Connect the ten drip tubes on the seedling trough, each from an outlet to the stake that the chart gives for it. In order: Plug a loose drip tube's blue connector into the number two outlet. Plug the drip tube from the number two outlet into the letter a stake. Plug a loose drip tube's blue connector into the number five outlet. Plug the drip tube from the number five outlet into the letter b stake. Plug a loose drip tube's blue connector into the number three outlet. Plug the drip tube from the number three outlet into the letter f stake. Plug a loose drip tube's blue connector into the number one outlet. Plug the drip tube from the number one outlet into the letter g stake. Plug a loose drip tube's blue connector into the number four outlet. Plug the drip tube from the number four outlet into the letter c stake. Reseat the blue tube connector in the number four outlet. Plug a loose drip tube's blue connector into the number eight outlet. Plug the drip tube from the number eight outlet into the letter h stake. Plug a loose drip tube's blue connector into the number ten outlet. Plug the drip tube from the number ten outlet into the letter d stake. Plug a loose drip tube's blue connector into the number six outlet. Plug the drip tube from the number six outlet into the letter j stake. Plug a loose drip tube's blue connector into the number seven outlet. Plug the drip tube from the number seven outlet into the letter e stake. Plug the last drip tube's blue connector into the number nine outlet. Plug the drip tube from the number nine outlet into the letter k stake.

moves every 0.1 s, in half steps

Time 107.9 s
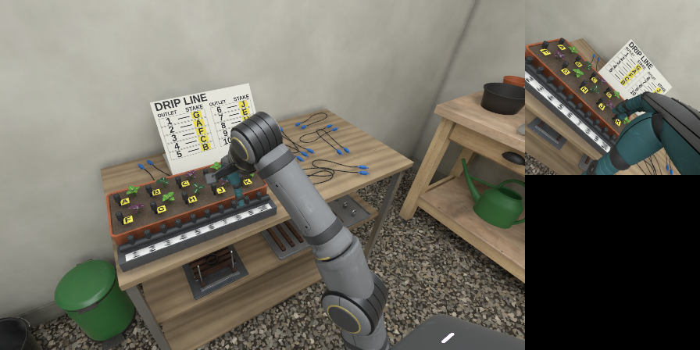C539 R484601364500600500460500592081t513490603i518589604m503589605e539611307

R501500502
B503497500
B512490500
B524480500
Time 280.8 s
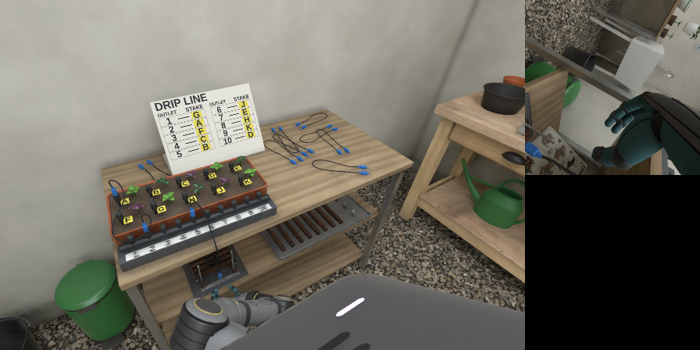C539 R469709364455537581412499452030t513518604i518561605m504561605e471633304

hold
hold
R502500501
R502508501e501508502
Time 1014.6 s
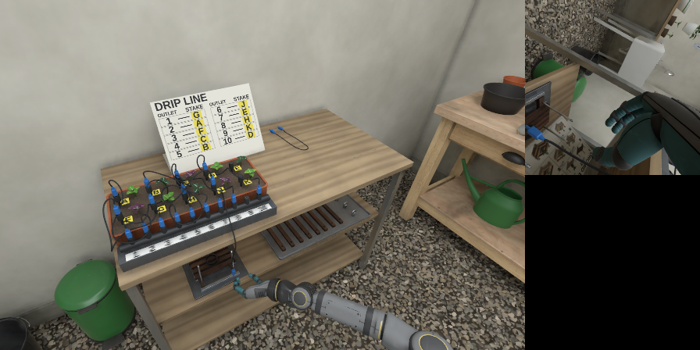C539 R486709373455537581412500452031t512518604i518561605m503561605e592674304

R500508500
hold
hold
hold
R500506500
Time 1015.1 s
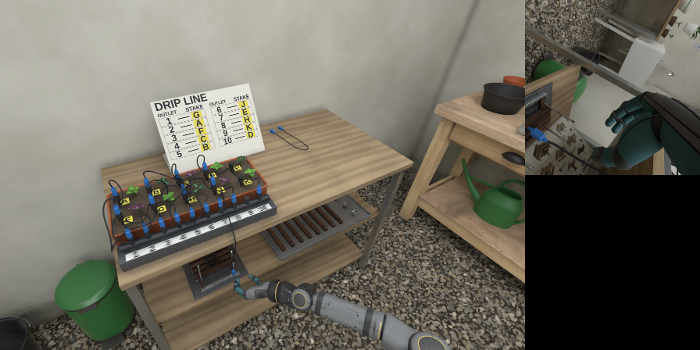C539 R486710373455537581412500452031t512518604i518561605m503561605e592675304

R500520500e500522500
R500540500e500542500
R500560500e500560500
R500568500e500568500
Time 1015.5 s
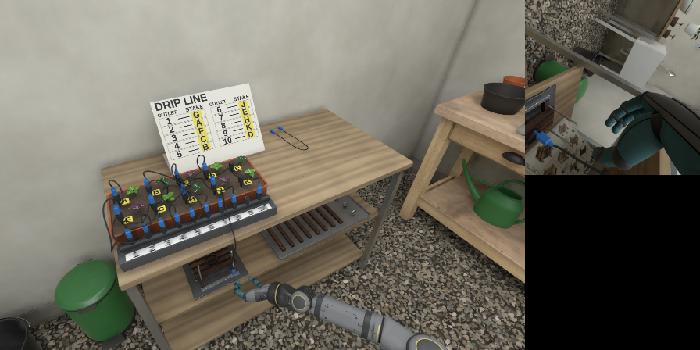C539 R486715373455537581412500452031t512518604i518561605m503561605e592679304

R500568500e500568500
R500558500e500560500
R500540500
R500520500
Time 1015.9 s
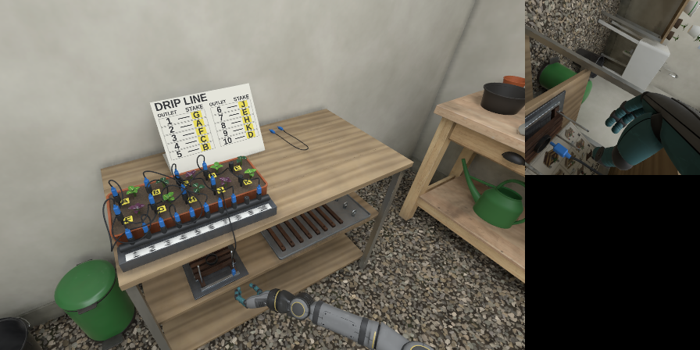C539 R486724373455537581412500452031t512518604i518561605m503561605e592689304

hold
hold
hold
hold
R496504509501498502500i500501500m500501500
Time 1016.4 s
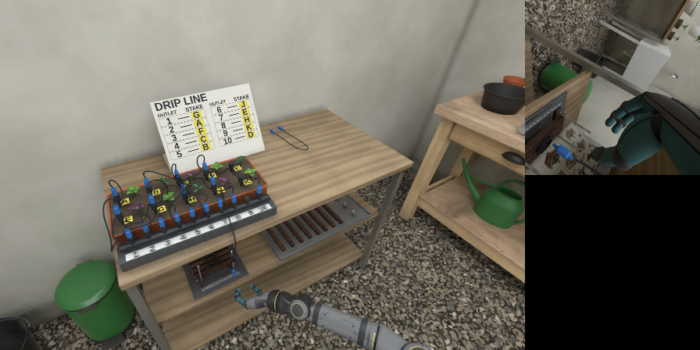C539 R486725373455537581412500452031t512518604i518561605m503561605e592690304

R495508520504498505500t500498500i500502500m500503500
R490516536505496509500i500502500
R487524550505494511500t500497500i500502500e459594495
R482534559506494513500t501497500i500503500m500502500e442592500
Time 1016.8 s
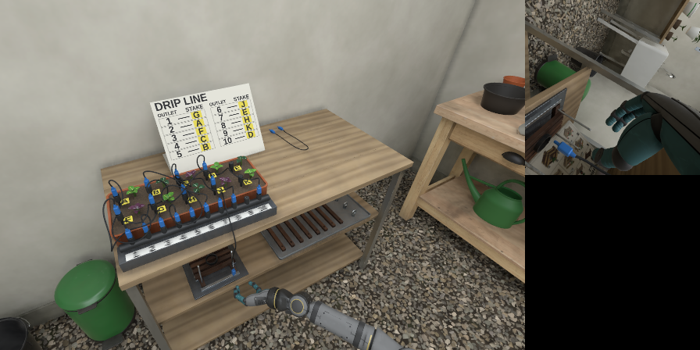C539 R485727377453534581413498450035t512516604i518563605m503564605e589699304

R479538564506494513500i500502500e430576504
R475540564505496511500
R475538557t500499500e426536511
R476534547
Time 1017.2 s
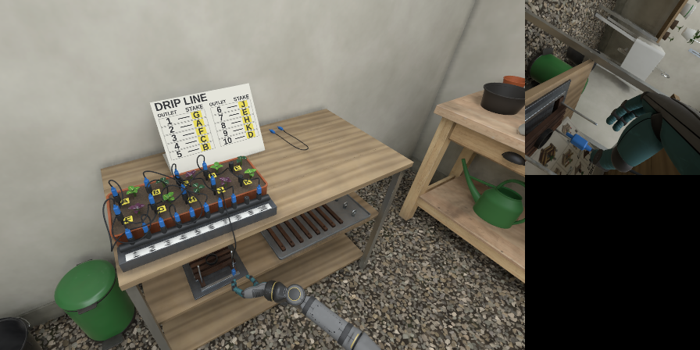C539 R481732387448529581415494448039t513514604i518565605m503565605e579709305

R481528535
R487518520501500502500
R493510510
hold
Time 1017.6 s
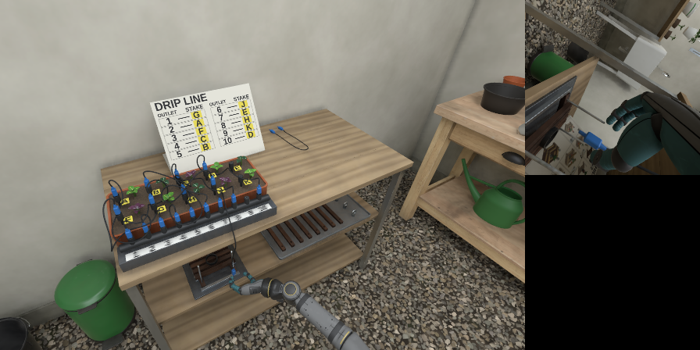C539 R479736391448528581415494447039t513513604i518565605m503565605e572711306

hold
hold
hold
R497500503499500498500t500502500i500499500
R492500507499502496500t500506500i500496500m500498500
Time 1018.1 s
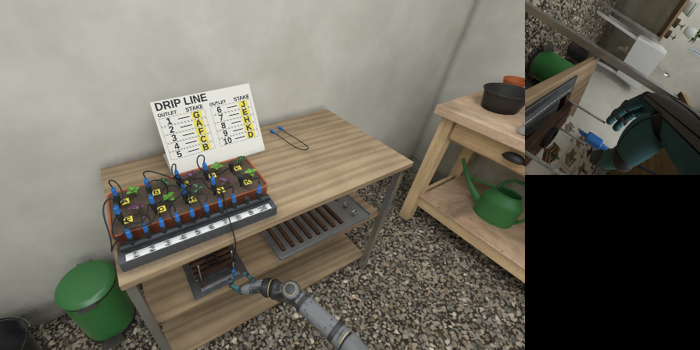C539 R478736391448529581415494448038t513514604i518565605m503565605e571711306

R483502513496502493500t500505500i500495500m500495500
R478504519495504491500t500504500i500495500
R478506523t500503500i500496500m500495500
R480508525496502495500t500503500i500498500m500499500
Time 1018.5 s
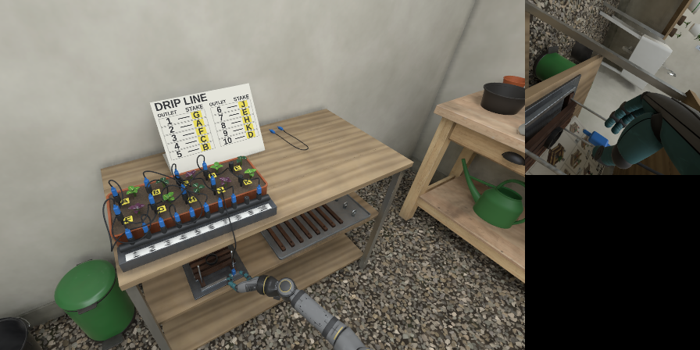C539 R475737394450532581414496449027t513519604i518559605m503560605e568708308

R484508523t500509498i500495499m500498499
R489508520t499500500i500499500m500499500
Rt500505499i500496499m500497499
Rt500497501i500502501m500499501
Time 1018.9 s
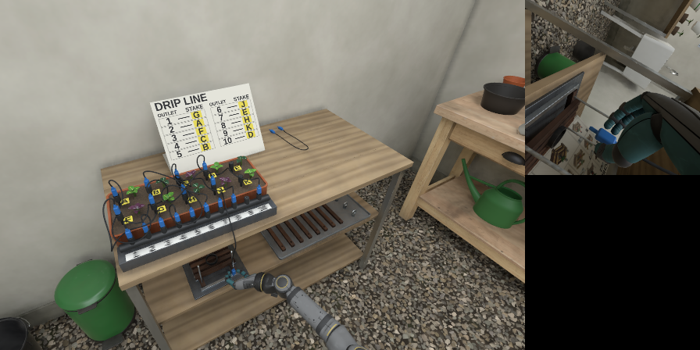C539 R474738397451533580414496449022t513523604i518556605m503558605e562707309

R499500502
hold
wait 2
R500500500t500505500i500494500m500494500
hold
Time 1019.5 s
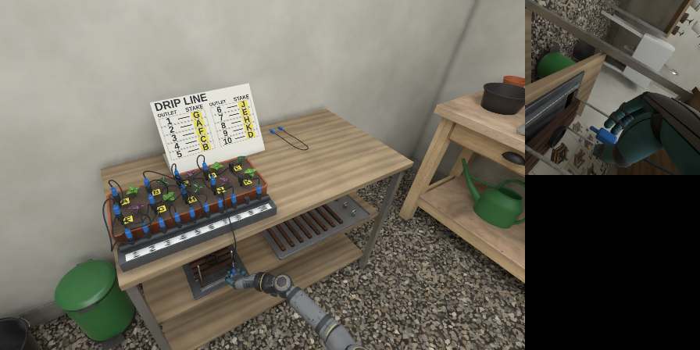C539 R473738397451533580414496449023t513522605i518557606m503557606e561707309

Rt500505500i500493500m500494500
Rt500504500i500493500m500494500
Rt500504500i500493500m500494500
Rt500502500i500493499m500494499
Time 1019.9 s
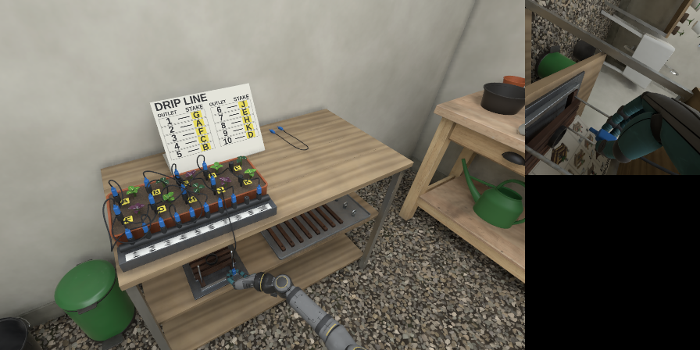C539 R473738397451533580414496449011t513526605i518549606m503549606e561707309

Rt500504499i500496499m500498499
Rt501511496i500494497m500498498
Rt502518494i499491496m500497498
Rt502518493i499489495m500495497
